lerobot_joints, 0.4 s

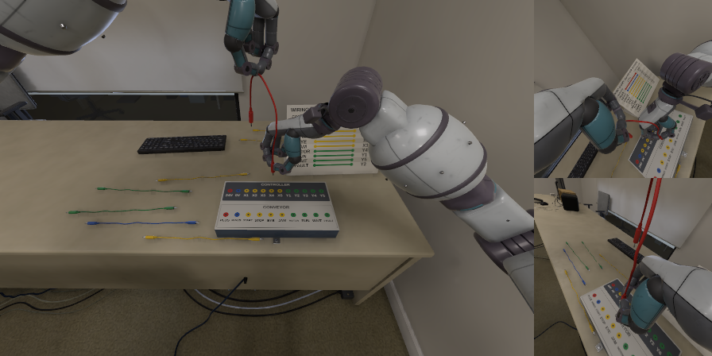R joints 82 41 -44 124 70 -80 39, 614 -17 276, -20 27 -94, 82 57 -1, 0, tips 24 44 133, 27 69 135, 8 54 80. L joints 121 38 -59 115 81 -90 41, 642 21 497, -1 -2 -100, -82 57 0, 0, tips 24 -48 134, 28 -64 135, 9 -56 79. Torso joints 412. Base. Head 0 45. Camera 226 0 626, 71 0 -71, 0 -100 0
{"right_j1.pos": 82.4, "right_j2.pos": 40.6, "right_j3.pos": -44.4, "right_j4.pos": 123.6, "right_j5.pos": 69.6, "right_j6.pos": -80.1, "right_j7.pos": 38.9, "right_grip.pos": 0, "right_thumb_x.pos": 23.8, "right_thumb_y.pos": 43.7, "right_thumb_z.pos": 132.9, "right_index_x.pos": 27.3, "right_index_y.pos": 68.7, "right_index_z.pos": 135.2, "right_middle_x.pos": 8.5, "right_middle_y.pos": 54.3, "right_middle_z.pos": 80.3, "left_j1.pos": 120.7, "left_j2.pos": 38.4, "left_j3.pos": -58.8, "left_j4.pos": 115.4, "left_j5.pos": 81.3, "left_j6.pos": -89.8, "left_j7.pos": 40.7, "left_grip.pos": 0, "left_thumb_x.pos": 24.3, "left_thumb_y.pos": -48.0, "left_thumb_z.pos": 133.6, "left_index_x.pos": 28.0, "left_index_y.pos": -64.4, "left_index_z.pos": 135.3, "left_middle_x.pos": 8.9, "left_middle_y.pos": -56.0, "left_middle_z.pos": 79.0, "t1.pos": 412.0, "forward.pos": 0.0, "left.pos": 0.0, "turn_left.pos": 0.0, "pan.pos": -0.1, "tilt.pos": 45.1}

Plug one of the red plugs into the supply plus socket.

{"right_j1.pos": 86.5, "right_j2.pos": 42.3, "right_j3.pos": -39.8, "right_j4.pos": 122.9, "right_j5.pos": 78.5, "right_j6.pos": -82.3, "right_j7.pos": 34.9, "right_grip.pos": 0, "right_thumb_x.pos": 25.2, "right_thumb_y.pos": 55.4, "right_thumb_z.pos": 127.6, "right_index_x.pos": 29.4, "right_index_y.pos": 57.9, "right_index_z.pos": 129.6, "right_middle_x.pos": 8.5, "right_middle_y.pos": 55.3, "right_middle_z.pos": 78.7, "left_j1.pos": 116.1, "left_j2.pos": 42.8, "left_j3.pos": -57.1, "left_j4.pos": 116.2, "left_j5.pos": 84.5, "left_j6.pos": -84.6, "left_j7.pos": 39.4, "left_grip.pos": 0, "left_thumb_x.pos": 24.6, "left_thumb_y.pos": -51.9, "left_thumb_z.pos": 131.6, "left_index_x.pos": 28.5, "left_index_y.pos": -60.3, "left_index_z.pos": 133.2, "left_middle_x.pos": 8.9, "left_middle_y.pos": -55.4, "left_middle_z.pos": 78.9, "t1.pos": 410.8, "forward.pos": 0.0, "left.pos": 0.0, "turn_left.pos": 0.0, "pan.pos": 0.0, "tilt.pos": 45.1}
